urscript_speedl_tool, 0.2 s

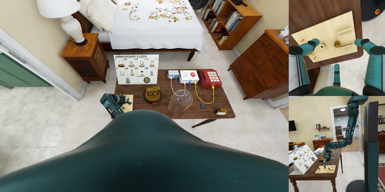R -197 804 322, 0 100 0, -74 0 -67, 104, tips 0 -61 152, 52 30 152, -52 30 153. Base. Head -3 62. Camera 877, 0 89 46, 100 0 0

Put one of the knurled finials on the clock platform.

speedl(in_tool([0.004, 0.009, 0.065, 0.00, 0.00, 0.00]), a=5)
rq_move(116)
set_thumb([0.000, 0.048, 0.000])
set_index([-0.042, -0.026, 0.003])
set_middle([0.038, -0.024, 0.000])
set_base([0.000, 0.000, 0.00])
set_head([0.00, 0.00])
